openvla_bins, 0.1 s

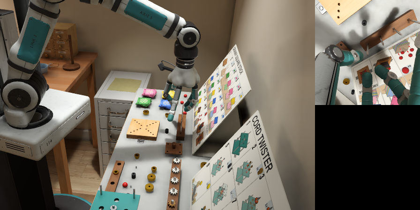R 84 2 1065, -3 87 49, 100 7 -5, 27, tips 0 -25 146, 111 -36 131, 12 16 146, -12 16 146, -111 -36 131. Base. Camera 658, 3 -87 -49

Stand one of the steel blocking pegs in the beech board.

128 132 129 129 133 129 40 128 124 129 128 128 128 130 131 129 126 131 129 128 128 128 128 128 128
